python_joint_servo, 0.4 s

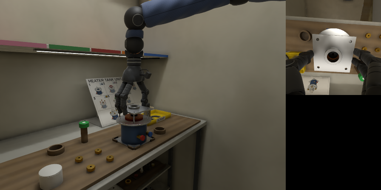R joints 108 28 -119 86 -70 17 56, 877 -198 167, 1 0 -100, -1 100 0, 110, tips 0 -67 177, 15 65 178, -15 65 178. Torso joints 724. Base. Camera 369 310 344, 66 -73 -17, -74 -67 1
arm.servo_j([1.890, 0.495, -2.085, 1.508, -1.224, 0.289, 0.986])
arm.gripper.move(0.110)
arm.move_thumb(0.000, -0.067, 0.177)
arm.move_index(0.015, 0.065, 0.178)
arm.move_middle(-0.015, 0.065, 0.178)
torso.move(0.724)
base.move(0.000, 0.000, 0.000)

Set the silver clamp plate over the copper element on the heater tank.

arm.servo_j([1.887, 0.490, -2.087, 1.501, -1.229, 0.293, 0.983])
arm.gripper.move(0.095)
arm.move_thumb(0.000, -0.045, 0.177)
arm.move_index(0.015, 0.047, 0.179)
arm.move_middle(-0.015, 0.046, 0.178)
